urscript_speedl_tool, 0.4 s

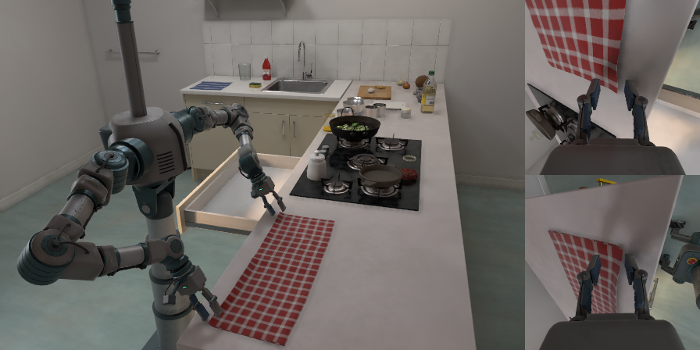R -177 847 939, 47 86 -18, -81 51 29, 40. L 26 848 1512, 47 86 -17, -82 50 28, 40. Base. Camera 1792, -2 42 91, 100 4 0

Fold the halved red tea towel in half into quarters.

speedl(in_tool([0.000, -0.003, 0.000, 0.00, 0.00, 0.00]), a=5) # right
rq_move(149) # right
speedl(in_tool([-0.001, 0.000, -0.002, 0.00, 0.00, 0.00]), a=5) # left
rq_move(149) # left
set_base([0.000, 0.000, 0.000])
